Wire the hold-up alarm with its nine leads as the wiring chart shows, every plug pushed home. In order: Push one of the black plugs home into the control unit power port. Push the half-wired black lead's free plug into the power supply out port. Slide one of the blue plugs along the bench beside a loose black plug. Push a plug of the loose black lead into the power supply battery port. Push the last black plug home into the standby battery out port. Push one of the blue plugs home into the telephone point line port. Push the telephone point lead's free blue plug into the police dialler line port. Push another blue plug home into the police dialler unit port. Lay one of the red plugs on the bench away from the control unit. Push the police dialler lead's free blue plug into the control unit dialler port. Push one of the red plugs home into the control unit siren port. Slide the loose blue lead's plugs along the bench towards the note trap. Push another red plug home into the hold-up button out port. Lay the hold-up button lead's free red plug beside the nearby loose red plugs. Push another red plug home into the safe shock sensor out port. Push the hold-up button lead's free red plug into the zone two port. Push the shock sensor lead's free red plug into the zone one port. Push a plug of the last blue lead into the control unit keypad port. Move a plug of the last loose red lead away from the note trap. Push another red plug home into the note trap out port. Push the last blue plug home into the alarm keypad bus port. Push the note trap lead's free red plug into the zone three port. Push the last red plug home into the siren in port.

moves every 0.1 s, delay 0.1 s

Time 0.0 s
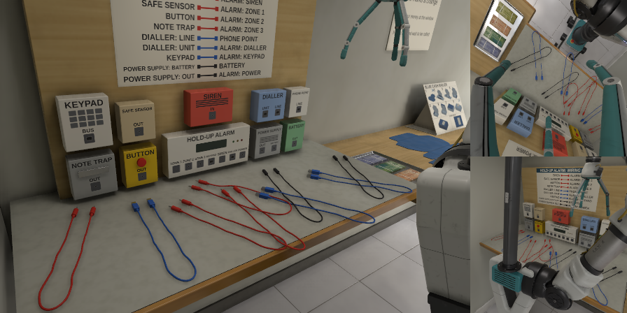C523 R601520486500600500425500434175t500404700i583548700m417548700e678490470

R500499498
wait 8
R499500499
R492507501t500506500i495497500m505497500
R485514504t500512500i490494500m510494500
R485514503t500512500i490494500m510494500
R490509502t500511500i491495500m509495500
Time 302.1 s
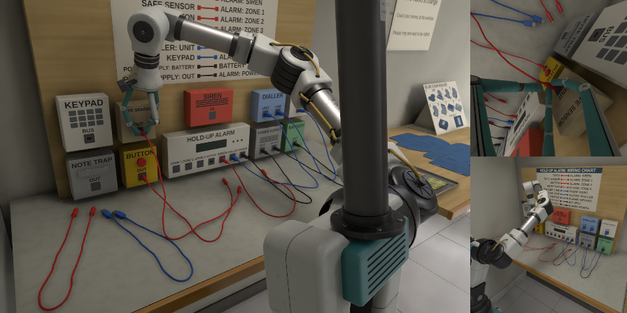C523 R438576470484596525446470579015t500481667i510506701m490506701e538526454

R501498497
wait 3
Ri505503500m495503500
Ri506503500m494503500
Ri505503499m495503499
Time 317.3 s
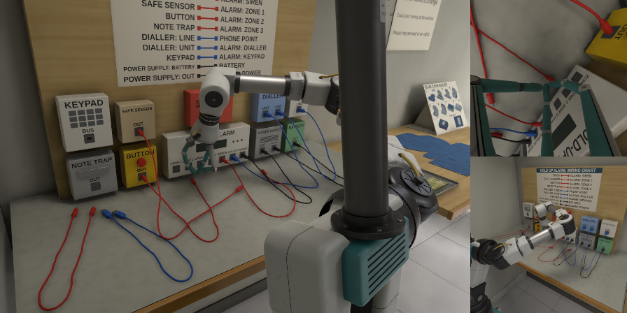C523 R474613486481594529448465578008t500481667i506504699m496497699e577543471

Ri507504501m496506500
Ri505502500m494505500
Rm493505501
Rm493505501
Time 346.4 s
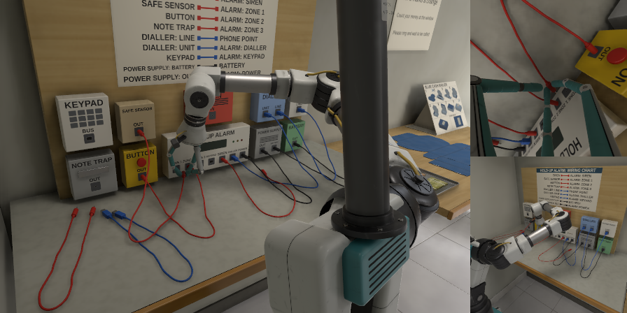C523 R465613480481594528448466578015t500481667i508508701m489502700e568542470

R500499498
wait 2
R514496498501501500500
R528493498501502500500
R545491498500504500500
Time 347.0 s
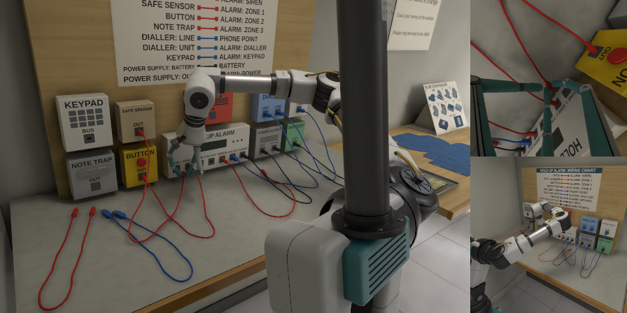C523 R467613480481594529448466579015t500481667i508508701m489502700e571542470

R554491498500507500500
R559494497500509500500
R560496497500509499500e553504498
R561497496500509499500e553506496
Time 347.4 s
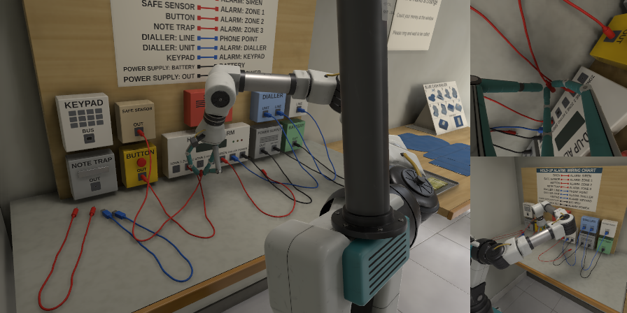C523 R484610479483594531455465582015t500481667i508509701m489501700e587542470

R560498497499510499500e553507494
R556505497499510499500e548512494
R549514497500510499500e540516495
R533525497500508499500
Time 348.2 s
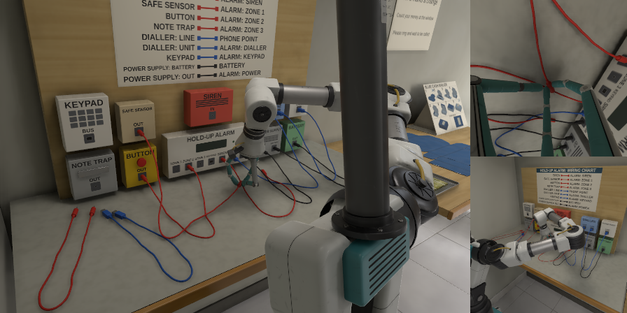C523 R510620478489594533469466589015t500481667i508510701m490500700e605549468

hold
hold
hold
Ri506503499m495503499
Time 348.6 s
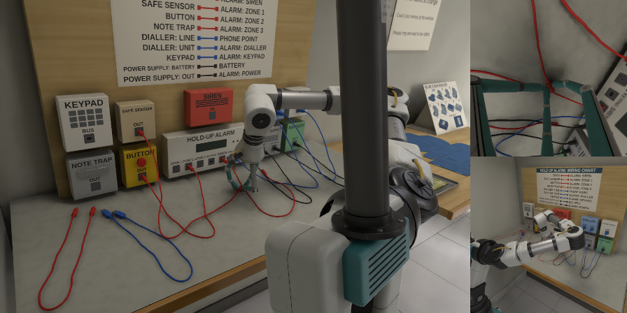C523 R510622478489594533470466589015t500481667i508510701m490500700e605550468

Ri505502499
Ri505502499m495503499
R500499499i507504500m493504500
Ri506501500m494506501
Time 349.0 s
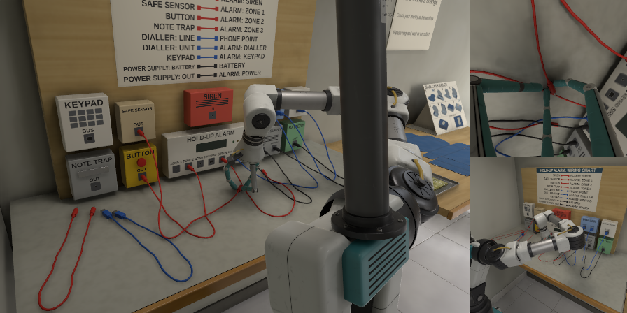C523 R510623478489594532470466589022t500481667i513512700m485503698e605550468

Ri505499500m496506501
Ri502497500
Rm500503500
hold
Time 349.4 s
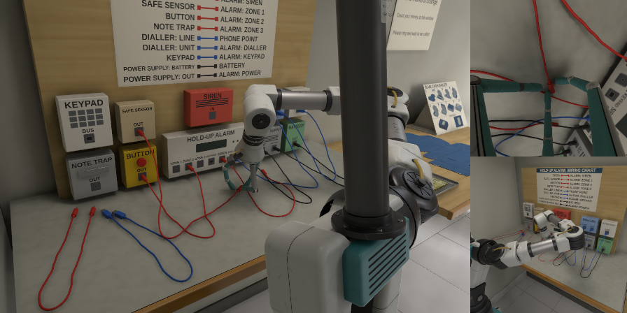C523 R510623478489594532470466589029t500481667i519512700m481509699e605550468

hold
hold
R500499498500502500500
R499498498500508500500
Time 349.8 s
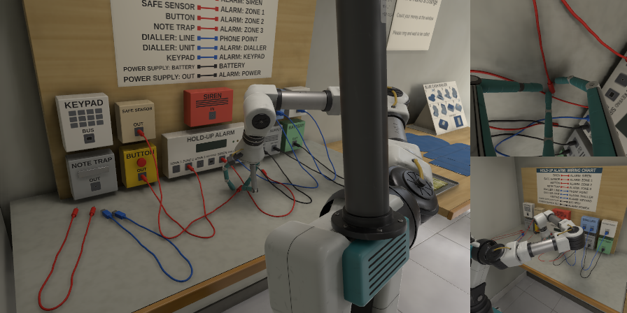C523 R510623478489594532470466589029t500481667i519511700m481511699e605550468

R498498498500515500500
R497499498500521500500
R497499499500523500500e480493503
R496499499500524500500
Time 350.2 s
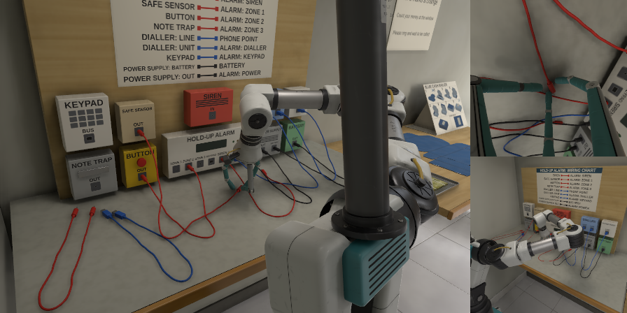C523 R509623478495594533484466593029t500481667i519511700m481511699e600548469

R497499499501524500500
R496499498501524500500
R496499498500524500500
R496498499500524500500e480495502
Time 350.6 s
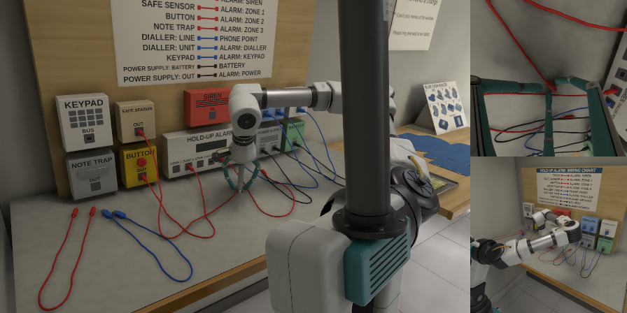C523 R509623478504594534509466593029t500481667i519511700m481511699e592546470

R497498499500524500500e481495502
R498499499501520500500
R499499499500515500500
R499499499
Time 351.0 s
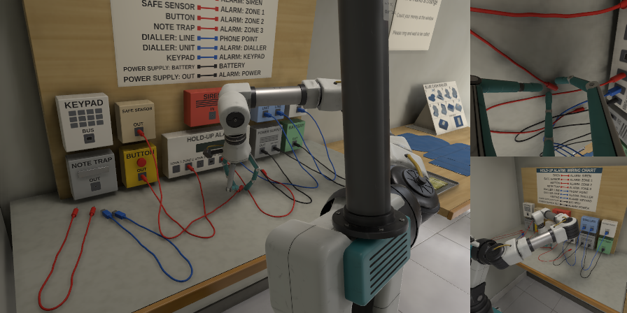C523 R509623478512594532532466588029t500481667i519511700m481511699e586544470

R500499499500504500500
R500499499
hold
hold
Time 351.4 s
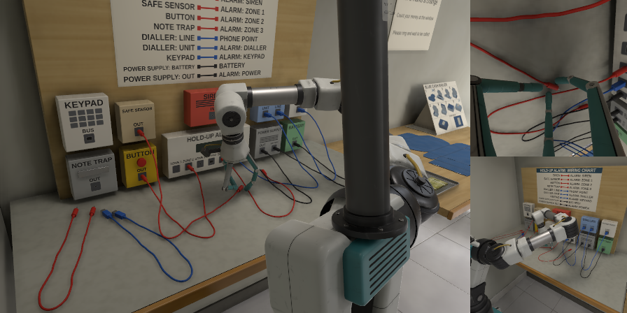C523 R509623478514594531537466586029t500481667i519511700m481511699e586544471

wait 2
Ri495496501m505497501
hold
Ri494496500m505497501
Ri492496499m507496500
Ri492496499m507496499
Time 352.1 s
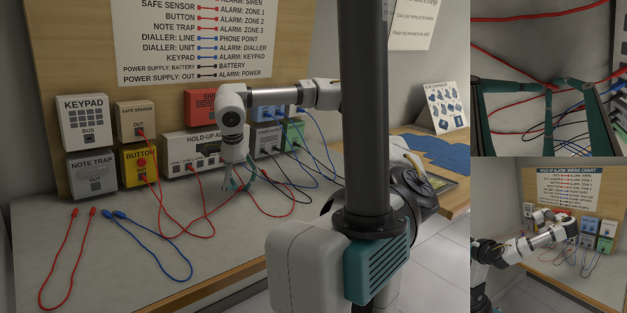C523 R509623478514594531537466586021t500481667i513507700m486508700e586544471

hold
Ri492496498m509495498
Ri490495497m510495497
Ri489495496m511495497
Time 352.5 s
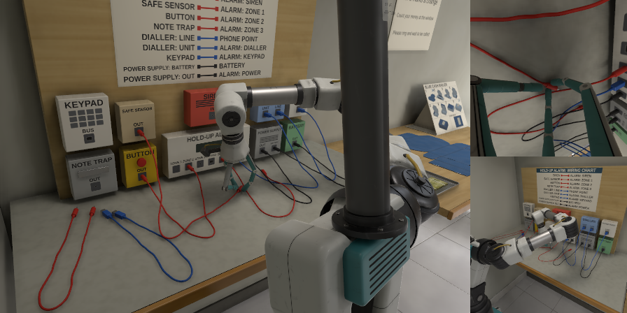C523 R509622478514594531537466586016t500481667i510505700m489506701e586544471

Ri488496496m512496496
Ri488497496m513497496
Ri487499496m514498496
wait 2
R500492499
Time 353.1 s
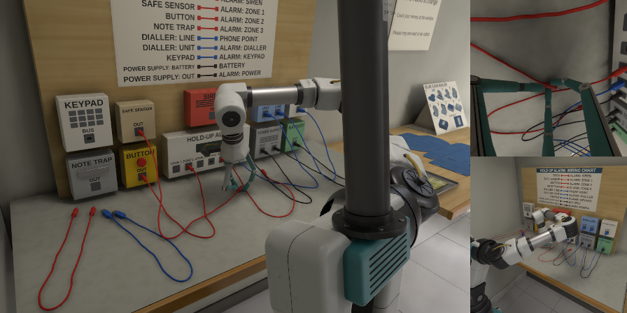C523 R509622478514594531537466586015t500481667i510504700m489505701e586544471

R500482499500499500500
R499469499500496500500
R497461498500492500500
R489461497500486500500e503486495
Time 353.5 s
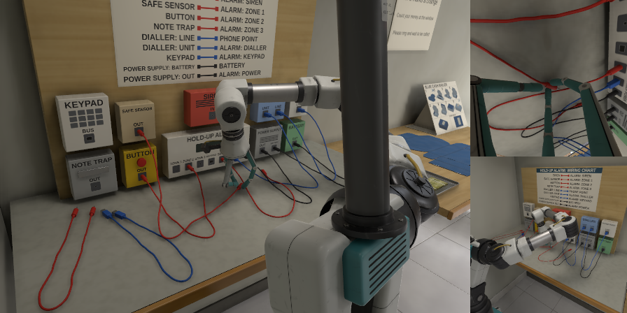C523 R509617478513594531535466587015t500481667i510504700m489505701e587542470

R480466496500480500500
R469476495501476500500
R462487494501475500500
R457495495501475500500
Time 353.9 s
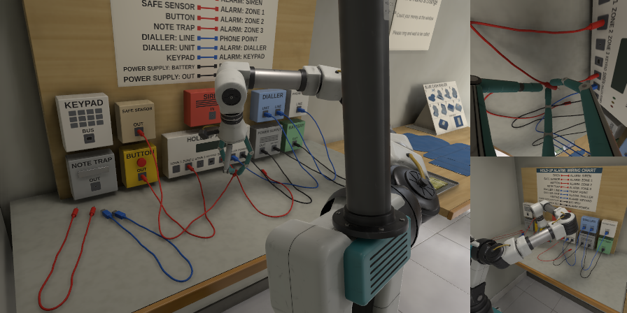C523 R501607478506594534516466593015t500481667i510504700m490505701e584538469

R456499496500475500500
R457499496500475500500
R457498496500474501500
R458498496500474501500e480503500
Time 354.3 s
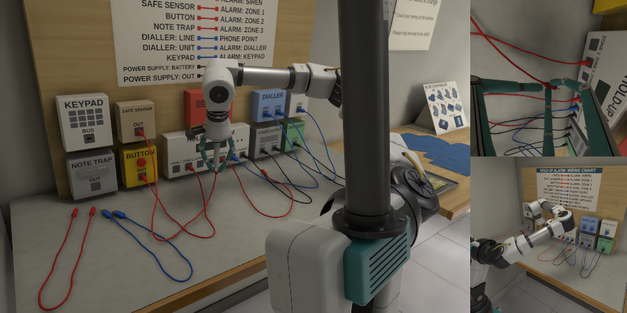C523 R487607477497594534490466593015t500481667i510504700m490505701e576538469

R459499496500474501500
R461501497500475500500
R466504499500475500500
R473509503501479501500
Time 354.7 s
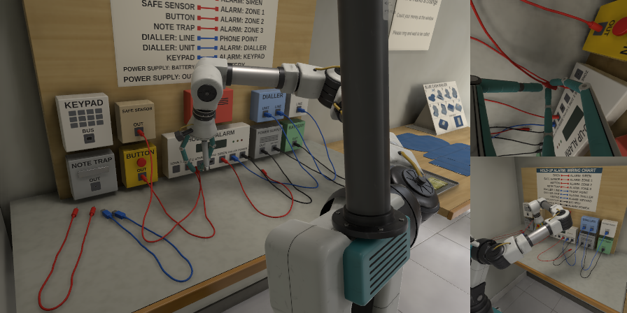C523 R473607477488594531464466587015t500481667i510504700m490505701e569539469

R481512506501483501500
R487513507
R492512507500494500500
R495508504500498500500
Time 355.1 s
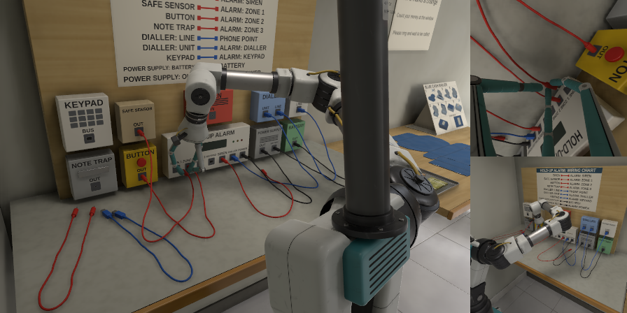C523 R466611479482594529449466579015t500481667i510504700m490505701e568543470

hold
hold
hold
R495498505499500500500
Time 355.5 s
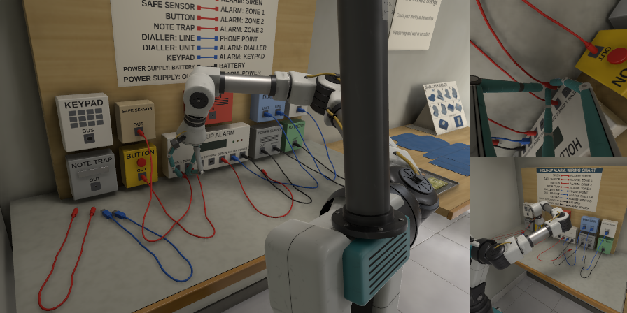C523 R465613480482594529448466578015t500481667i510504700m490505701e567543470

R491497511498500499500
R490497512
R492498509
R495499505
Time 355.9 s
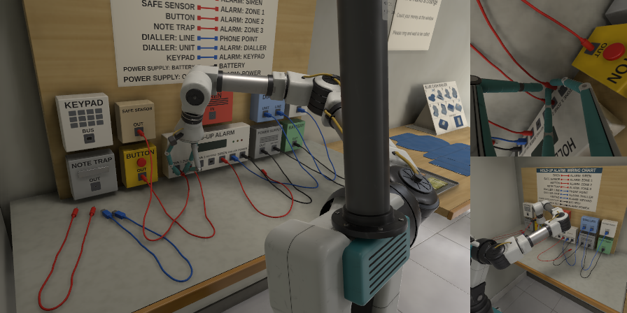C523 R463612483483595527448468579015t500481667i510504700m490505701e565544470

R496498504
R496499504
R495499504
R495498504
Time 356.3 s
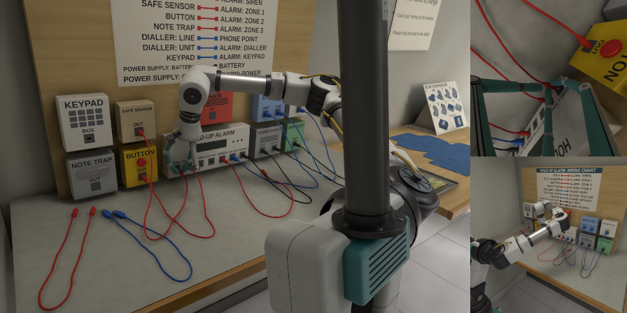C523 R462612485483595527448468579014t500481667i510504700m490504701e564545470

R495498505
R496498505
R496498505
hold
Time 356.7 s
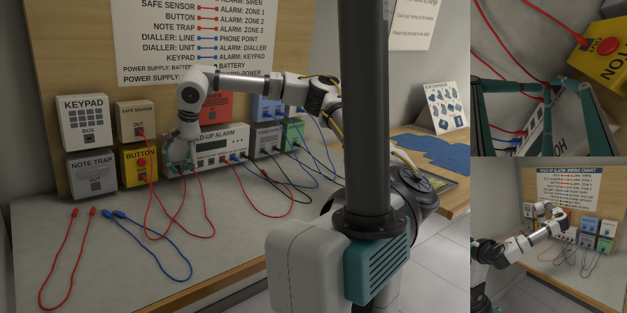C523 R460612487483595527448468579013t500481667i510502700m490502700e563545470

hold
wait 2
R501499497
R503500495
R503500494
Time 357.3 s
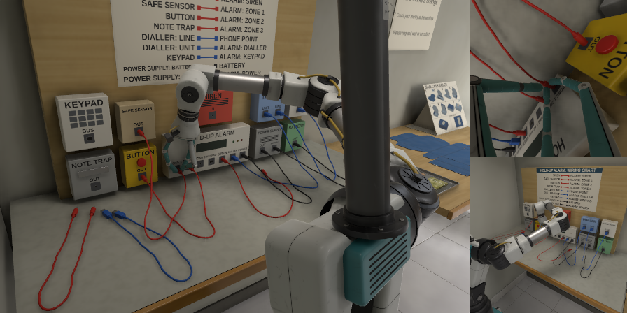C523 R460612487483595527448468579013t500481667i509501700m490501700e563545470

hold
hold
hold
hold
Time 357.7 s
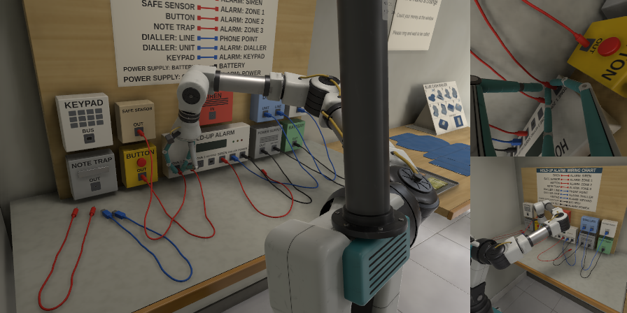C523 R461612486482595527448468579014t500481667i509505700m490504701e563545470

Ri505503499m494504500
Rm494503500
Rm495503499
Ri505503500m497502499
Ri502501500m500501499
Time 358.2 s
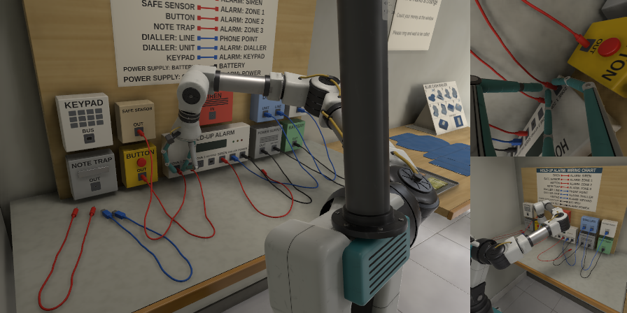C523 R461612486482595527448468579022t500481667i514508699m484507700e563545470

hold
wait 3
R505501492501500501500
R509503487502500501500e510498501
R509503487
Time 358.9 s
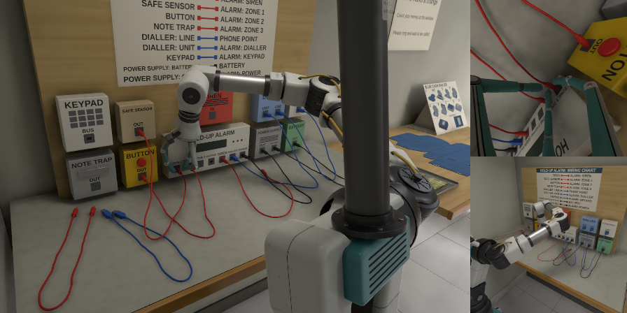C523 R461613485482595527448467579024t500481667i516509699m484508700e565545471

hold
hold
R500499498500500500500
hold
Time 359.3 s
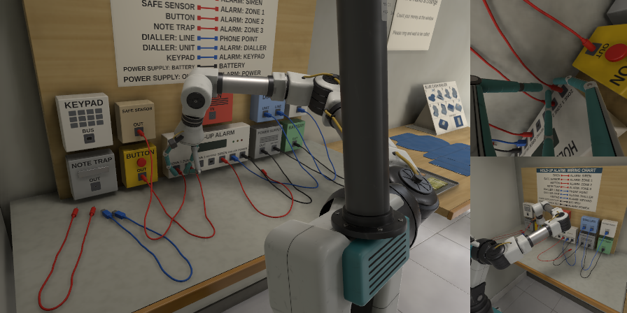C523 R463614483481594529448466578024t500481667i516509699m484508700e566544470

hold
Ri490495498m510495498
hold
Ri491495498m510495498
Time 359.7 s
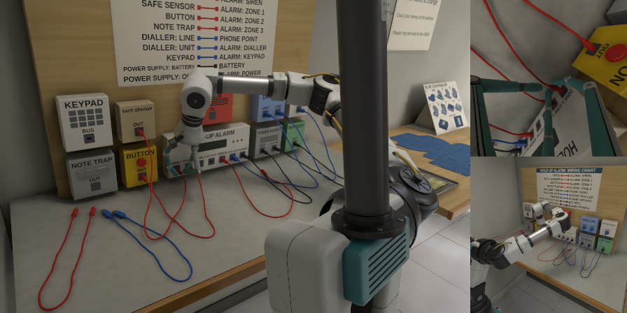C523 R463613482481594529448466578013t500481667i509505698m491505698e566544470

Ri491495498m510495497
Ri490495497m511494496
Ri489495497m512494495
Ri487495495m513495495
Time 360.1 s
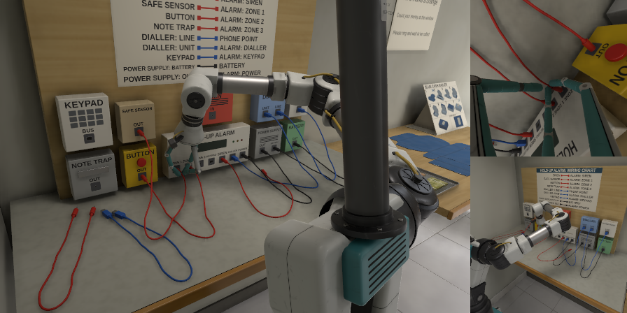C523 R463613483481594529448466578010t500481667i508503698m493503698e566544470

Ri486496495m514496495
Ri485497495m515497495
Ri485498494m515498494
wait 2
R499498500
R498497503
R496496506
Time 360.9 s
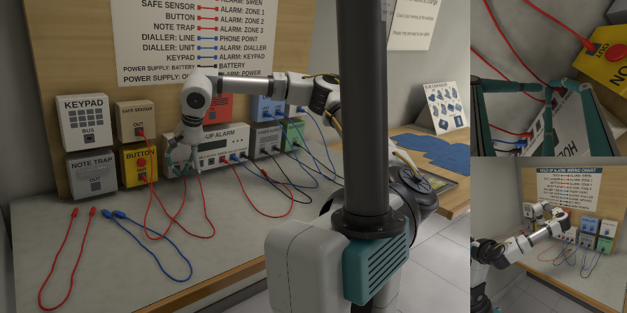C523 R463613483481594529448466578010t500481667i507503698m493503698e566544470

R494495510
R493495511
R492496513
R491496513i486505496m514505496
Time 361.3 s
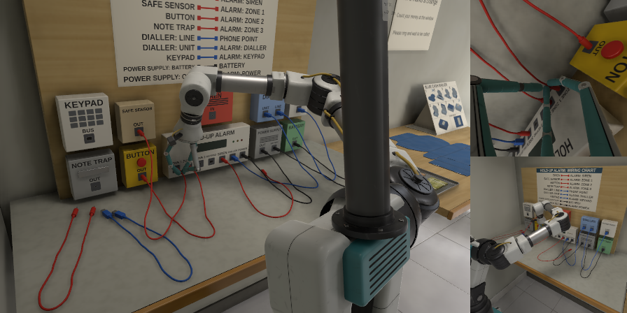C523 R462612485482594528448467578011t500481667i507496696m493496696e564544470

R490497513i490508498m510508498
R490498512i492511500m508511500
R492499512i488509499m512509499
R494499511
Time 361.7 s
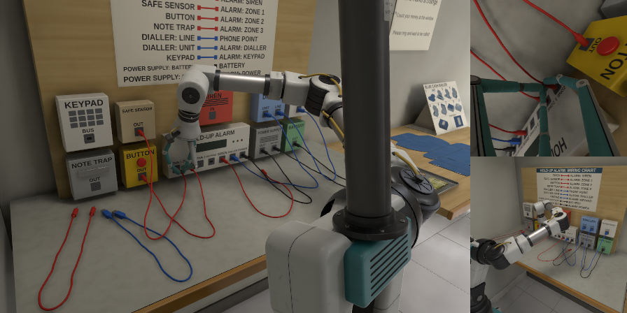C523 R460612487482595527447467578019t500481667i507488694m493488694e562544470

R496499510
R497498507
R497496506
R496497505
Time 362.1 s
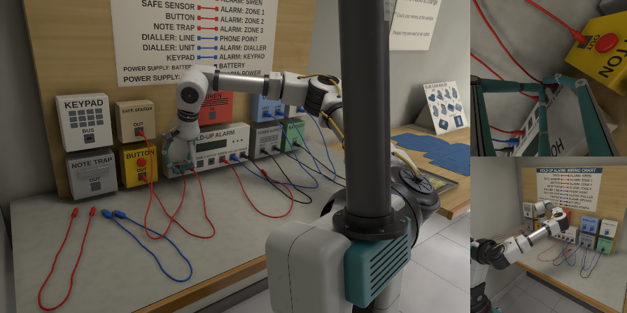C523 R460612488482594527447467578020t500481667i507487694m493487694e562545470

R496498503
R501499498
R506500491
R510500487
R511500485
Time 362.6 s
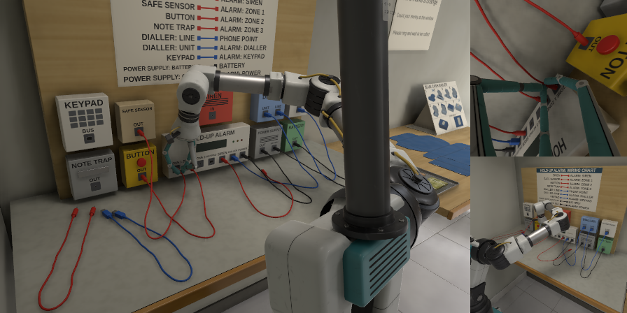C523 R461613486481594528448466578011t500481667i507495696m493495696e564544470

R509499487i488503497m512503497
R507499490i487497495m513497495
Rm512495495
Ri488496495m511497496
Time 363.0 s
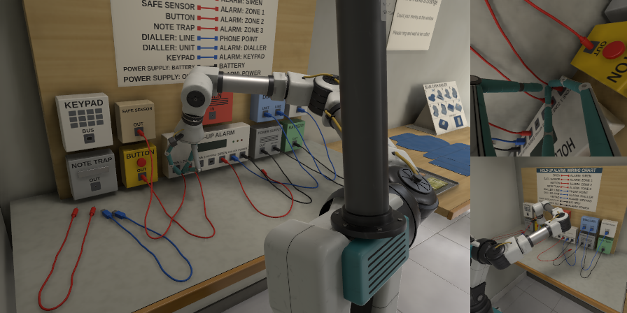C523 R463613483481594529448466578007t500481667i506501698m495501697e566544471

Ri488499496m510499496
Ri489500496m510500496
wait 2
Ri505503499m495503499
Ri506502499m494502499
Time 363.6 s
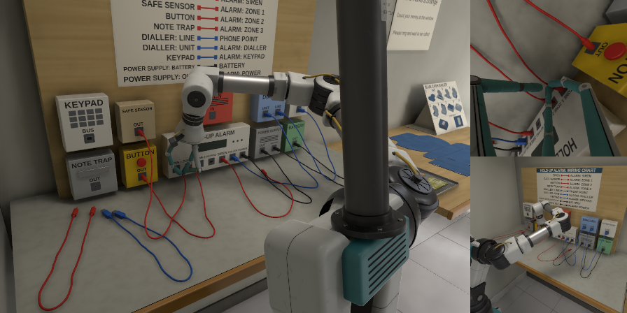C523 R463613483481594529448466578008t500481667i506503698m495503697e566544471

Ri506502498m494502498
Ri509504501m491504501
Ri507505502m492505502
Ri505504503m495504503
